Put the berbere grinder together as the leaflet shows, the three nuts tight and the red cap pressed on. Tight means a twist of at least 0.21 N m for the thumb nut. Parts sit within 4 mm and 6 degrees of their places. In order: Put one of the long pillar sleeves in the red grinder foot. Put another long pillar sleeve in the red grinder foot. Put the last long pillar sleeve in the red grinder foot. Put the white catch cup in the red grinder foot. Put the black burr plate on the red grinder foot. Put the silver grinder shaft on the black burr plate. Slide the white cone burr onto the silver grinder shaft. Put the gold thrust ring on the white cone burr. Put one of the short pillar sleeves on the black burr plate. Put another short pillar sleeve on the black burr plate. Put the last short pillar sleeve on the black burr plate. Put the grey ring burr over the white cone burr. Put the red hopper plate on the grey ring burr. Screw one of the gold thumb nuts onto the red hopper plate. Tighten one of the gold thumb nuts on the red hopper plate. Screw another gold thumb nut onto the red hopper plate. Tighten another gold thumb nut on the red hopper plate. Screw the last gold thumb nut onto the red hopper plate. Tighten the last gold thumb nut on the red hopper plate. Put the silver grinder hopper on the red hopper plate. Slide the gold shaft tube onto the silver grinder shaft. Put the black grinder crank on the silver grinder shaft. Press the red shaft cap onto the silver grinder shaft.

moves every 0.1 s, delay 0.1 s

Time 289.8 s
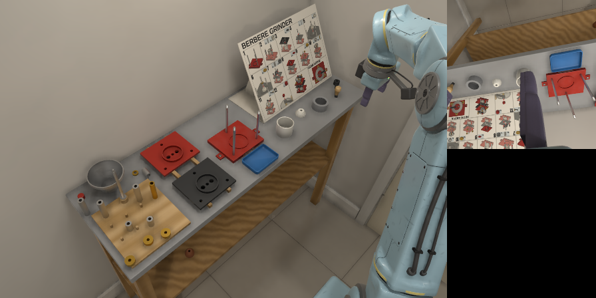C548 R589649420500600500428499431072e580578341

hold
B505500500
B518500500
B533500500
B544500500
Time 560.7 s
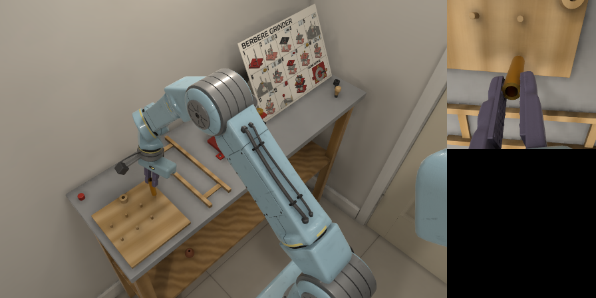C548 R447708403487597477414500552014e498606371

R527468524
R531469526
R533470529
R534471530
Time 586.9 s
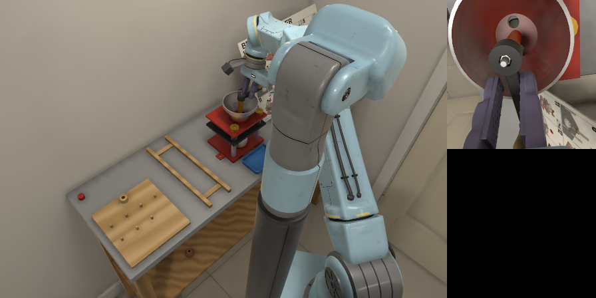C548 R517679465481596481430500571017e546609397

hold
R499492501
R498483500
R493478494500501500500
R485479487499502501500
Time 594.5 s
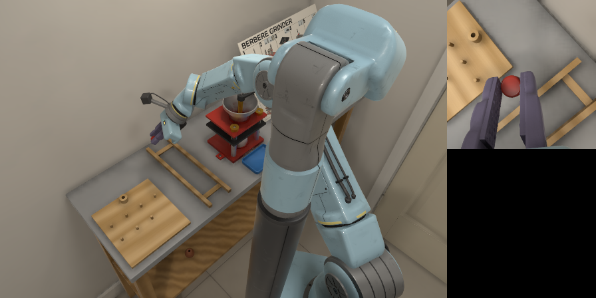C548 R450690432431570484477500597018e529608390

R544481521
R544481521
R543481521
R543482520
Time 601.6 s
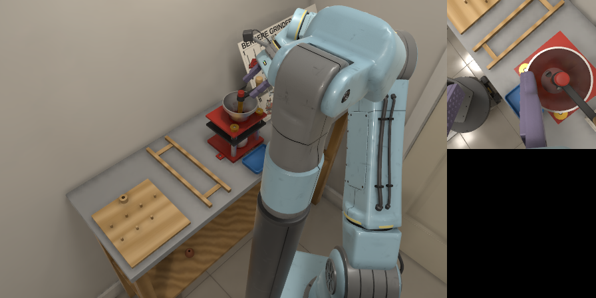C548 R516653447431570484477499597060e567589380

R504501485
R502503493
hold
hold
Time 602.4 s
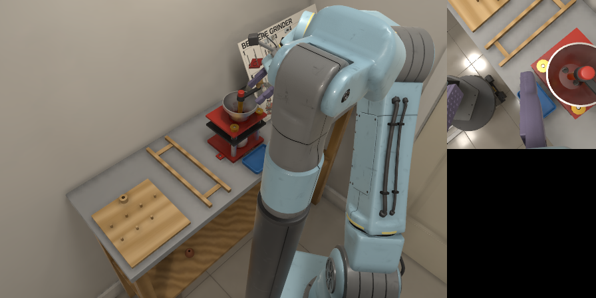C548 R518651440431570484477500597060e568584373

hold
hold
hold
hold
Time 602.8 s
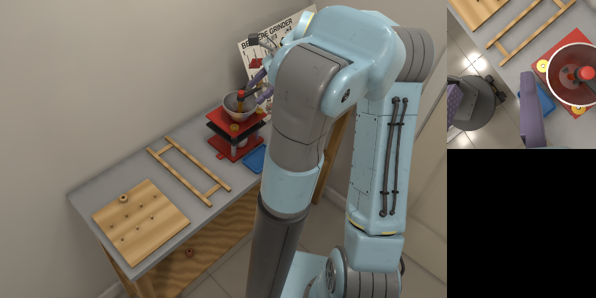C548 R518651440431570484477500597060e568584374

done
